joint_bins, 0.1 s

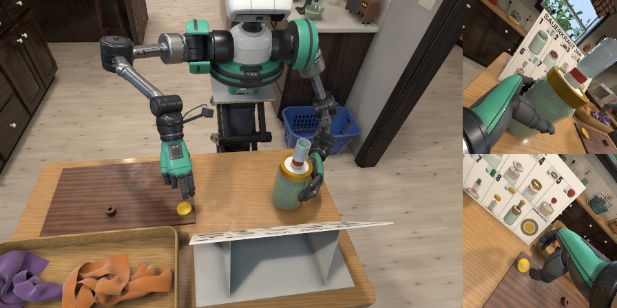R joints 122 62 -110 97 -96 57 -148, 593 -277 142, 0 1 -100, 99 13 0, 53, tips 15 13 124, 24 81 126, 6 81 125, -10 40 66, -21 39 60. L joints 23 29 -23 108 46 -29 71, 583 49 90, 28 -94 -20, -96 -28 -1, 93, tips 15 8 124, 20 -100 126, 4 -99 126, -13 -98 123, -28 -94 107. Torso joints 235. Base. Camera 1069 -250 760, -67 14 -73, 15 99 5

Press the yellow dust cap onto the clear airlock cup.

122 130 125 129 120 121 135 140 128 128 128 128 128 128 128 128 128 128 128 128 128 128 128 128 128 128 128 128 128 128 207 128 128 128 128 128 128 128 128 128 128 128 128 128 128 128 128 128 128 128
